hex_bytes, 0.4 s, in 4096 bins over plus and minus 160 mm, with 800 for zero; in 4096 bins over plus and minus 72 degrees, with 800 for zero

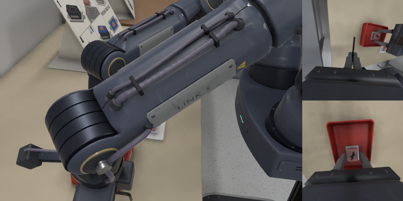R -74 489 540, 0 100 0, -99 0 12, 44. L -46 413 350, 5 91 42, 11 -42 90, 4. Base. Camera 521, 3 54 84, 100 -6 0

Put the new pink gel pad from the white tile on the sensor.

7377645E2800800800988800800800800800800FFF800800800
